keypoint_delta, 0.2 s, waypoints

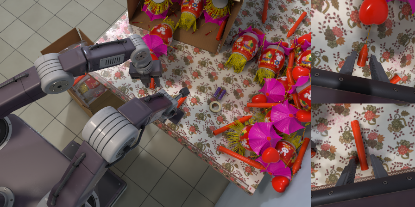R 87 977 323, 16 97 20, 80 -1 -61, 38. L 18 974 449, 21 98 0, 98 -21 -2, 35. Camera 1742, 3 94 35, 100 -3 0

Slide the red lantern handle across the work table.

R501500500521500485479500516 L500501500480504500521495500
